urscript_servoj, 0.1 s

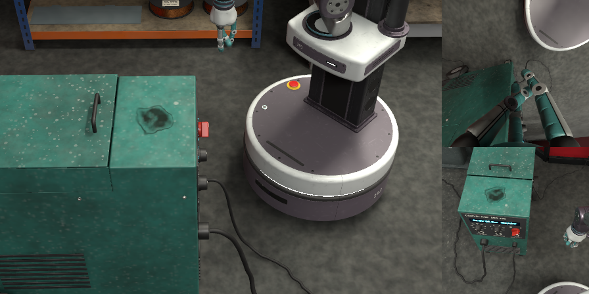R joints 35 21 120 39 -125, 310 -176 662, 0 0 -100, 0 100 0, 27, tips 0 24 112, 16 9 131, -16 9 131. Torso joints 330. Camera 1462 884 1888, -50 -46 -73, -69 73 1
servoj([0.6127, 0.3727, 2.0876, 0.6812, -2.1837])
rq_move(198)
set_thumb([0.000, 0.024, 0.112])
set_index([0.016, 0.009, 0.131])
set_middle([-0.016, 0.009, 0.131])
set_torso([0.330])

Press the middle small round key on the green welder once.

servoj([0.6116, 0.3726, 2.0882, 0.6806, -2.1827])
rq_move(244)
set_thumb([0.000, 0.007, 0.121])
set_index([0.010, 0.006, 0.102])
set_middle([-0.010, 0.006, 0.102])
